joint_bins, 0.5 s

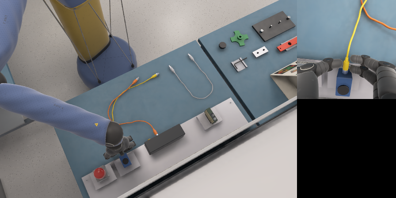R joints 96 54 -120 87 -65 5 50, 789 -515 43, 0 0 -100, 29 96 0, 18, tips 0 -21 159, 15 19 159, -15 19 159. Torso joints 807. Camera 1003 -560 1274, -22 26 -94, 74 67 1

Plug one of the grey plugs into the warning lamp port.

129 129 128 129 127 128 128 47 128 128 127 128 128 128 128 128 129 128
